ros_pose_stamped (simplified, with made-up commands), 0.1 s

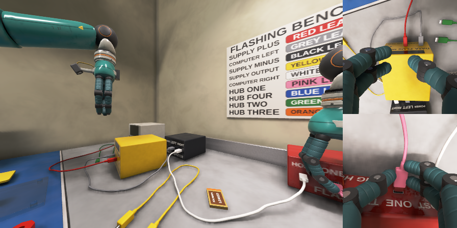R 540 -80 51, -2 6 -100, -4 100 6, 10, tips 0 -13 145, 12 13 146, -12 15 147. L 336 428 199, -5 -7 -100, 46 88 -9, 20, tips 0 19 145, 12 -18 146, -12 -18 146. Base. Head 36 0. Camera 172 53 187, 81 59 0, 59 -81 0
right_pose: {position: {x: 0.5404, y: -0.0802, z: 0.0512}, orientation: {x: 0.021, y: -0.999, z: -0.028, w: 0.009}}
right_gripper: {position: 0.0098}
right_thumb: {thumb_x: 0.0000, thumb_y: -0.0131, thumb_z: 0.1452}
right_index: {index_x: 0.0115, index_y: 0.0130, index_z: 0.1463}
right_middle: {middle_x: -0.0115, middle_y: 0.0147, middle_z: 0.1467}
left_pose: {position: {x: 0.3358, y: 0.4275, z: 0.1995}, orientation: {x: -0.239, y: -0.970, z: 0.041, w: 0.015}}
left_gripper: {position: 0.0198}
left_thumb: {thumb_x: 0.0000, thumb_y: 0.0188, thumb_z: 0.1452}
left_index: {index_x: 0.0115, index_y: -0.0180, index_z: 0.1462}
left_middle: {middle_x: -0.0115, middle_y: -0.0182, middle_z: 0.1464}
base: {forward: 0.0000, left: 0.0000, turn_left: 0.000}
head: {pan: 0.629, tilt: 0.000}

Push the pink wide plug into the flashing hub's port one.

right_pose: {position: {x: 0.5432, y: -0.0807, z: 0.0512}, orientation: {x: 0.021, y: -0.999, z: -0.028, w: 0.009}}
right_gripper: {position: 0.0000}
right_thumb: {thumb_x: 0.0000, thumb_y: -0.0050, thumb_z: 0.1420}
right_index: {index_x: 0.0115, index_y: 0.0077, index_z: 0.1447}
right_middle: {middle_x: -0.0115, middle_y: 0.0071, middle_z: 0.1443}
left_gripper: {position: 0.0199}
left_thumb: {thumb_x: 0.0000, thumb_y: 0.0196, thumb_z: 0.1455}
left_index: {index_x: 0.0115, index_y: -0.0178, index_z: 0.1462}
left_middle: {middle_x: -0.0115, middle_y: -0.0183, middle_z: 0.1464}
head: {pan: 0.627, tilt: 0.000}
